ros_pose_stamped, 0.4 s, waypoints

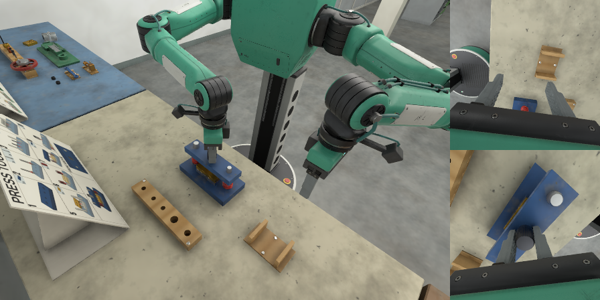R 599 132 111, 0 1 -100, -75 -66 0, 28. L 591 420 212, 0 0 -100, 100 -10 0, 72. Camera 997 453 631, -59 -41 -70, -61 79 6
right_pose: {position: {x: 0.5992, y: 0.1325, z: 0.1111}, orientation: {x: -0.911, y: 0.413, z: 0.003, w: 0.002}}
right_gripper: {position: 0.0276}
left_pose: {position: {x: 0.5905, y: 0.4198, z: 0.2122}, orientation: {x: 0.741, y: 0.671, z: 0.001, w: 0.001}}
left_gripper: {position: 0.0719}

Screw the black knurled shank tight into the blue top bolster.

right_pose: {position: {x: 0.5989, y: 0.1324, z: 0.1109}, orientation: {x: -0.748, y: 0.664, z: 0.003, w: 0.001}}
right_gripper: {position: 0.0238}
left_pose: {position: {x: 0.5903, y: 0.4199, z: 0.2122}, orientation: {x: 0.742, y: 0.671, z: 0.002, w: 0.001}}
